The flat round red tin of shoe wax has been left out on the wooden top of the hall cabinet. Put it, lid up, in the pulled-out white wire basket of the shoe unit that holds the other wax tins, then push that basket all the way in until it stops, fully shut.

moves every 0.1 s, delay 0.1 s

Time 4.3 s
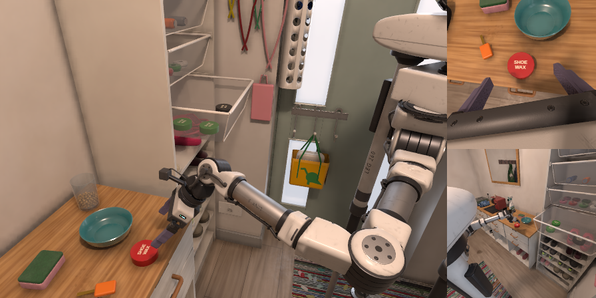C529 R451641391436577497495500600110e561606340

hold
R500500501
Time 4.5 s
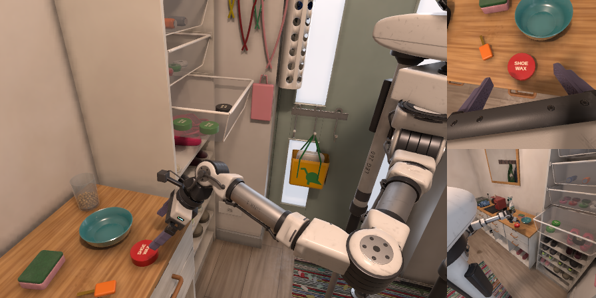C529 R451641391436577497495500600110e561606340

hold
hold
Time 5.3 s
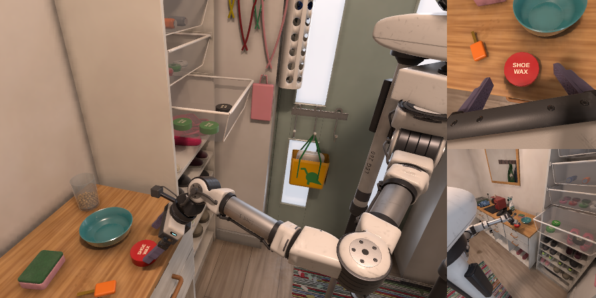C529 R444656390436577497495500600110e559612344

R486520498
R489513499
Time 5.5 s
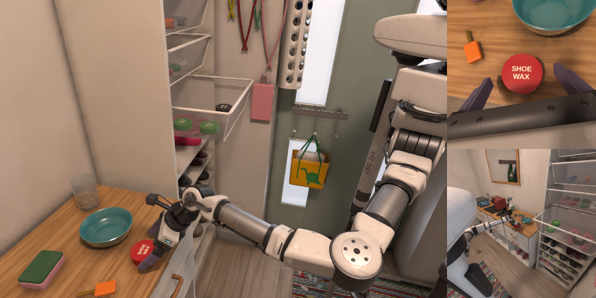C529 R441661389436577497496500600110e557614346

hold
R499501500
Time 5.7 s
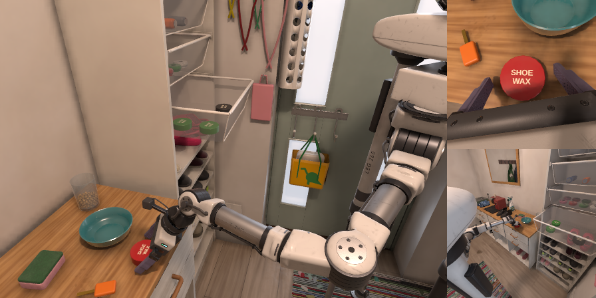C529 R440662389436577497495500600110e556614347

R500500501
R500500500500500500460
R500500500500500500460
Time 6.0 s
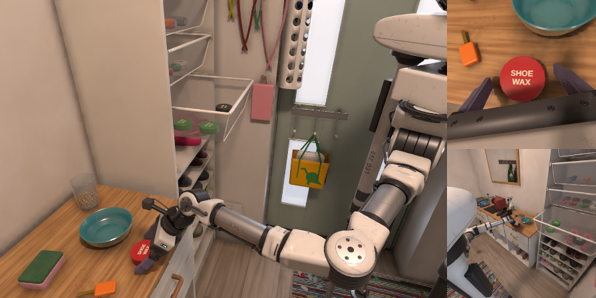C529 R440662389436577497495500600110e556614347

R500500500500500500460
hold
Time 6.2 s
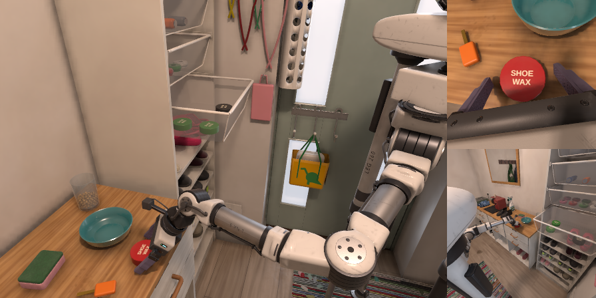C529 R440662389436577497495500600106e556614347

R500500500500500500460
R500500500500500500460
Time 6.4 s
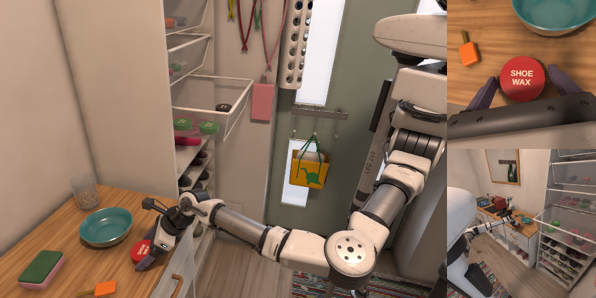C529 R440662389436577497495500600077e556614347

R500500500500500500460
R500500500500500500490
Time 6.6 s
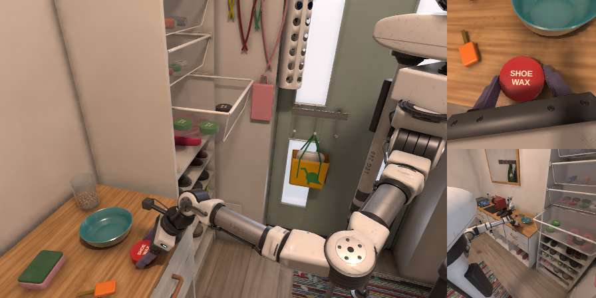C529 R440662389436577497495500600074e556614347

R500500500500500500490
R500500500500500500490
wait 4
R502490501
R505479503
